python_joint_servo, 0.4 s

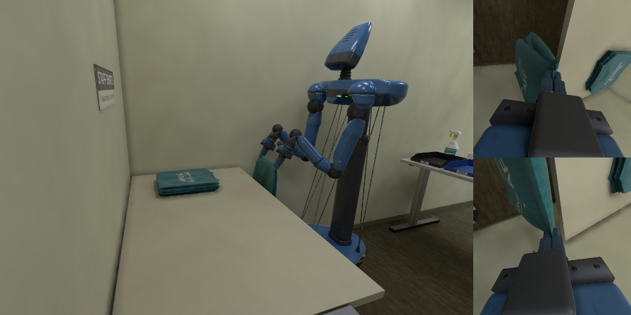R joints 0 -1 136 3 -104 -93, 476 -205 115, 51 5 -86, 85 7 52, 6. L joints -37 6 128 -22 -109 121, 456 26 117, 51 5 -86, 85 8 52, 7. Torso joints 586. Base. Camera 1074 1376 571, -24 -93 -27, -97 25 3
right.servo_j([-0.001, -0.015, 2.378, 0.048, -1.822, -1.627])
right.gripper.move(0.006)
left.servo_j([-0.653, 0.106, 2.237, -0.377, -1.903, 2.111])
left.gripper.move(0.007)
torso.move(0.586)
base.move(0.000, 0.000, 0.000)

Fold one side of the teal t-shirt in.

right.servo_j([0.001, 0.006, 2.282, 0.044, -1.815, -1.641])
right.gripper.move(0.004)
left.servo_j([-0.621, 0.105, 2.163, -0.319, -1.879, 2.132])
left.gripper.move(0.004)
